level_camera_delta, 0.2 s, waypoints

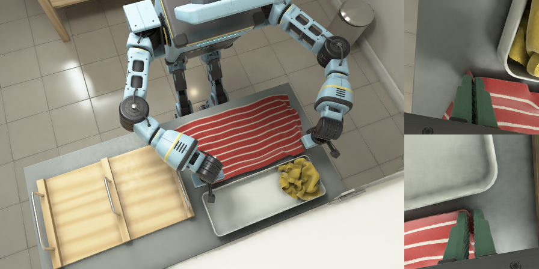R 64 1175 243, 1 100 0, -94 1 -33, 8. L 480 1177 394, 0 100 0, -94 0 -35, 3. Base. Camera 1205, 4 94 35, 100 -4 0

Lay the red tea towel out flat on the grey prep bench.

R500509497500500501515 L502509499499500500507 B500500500
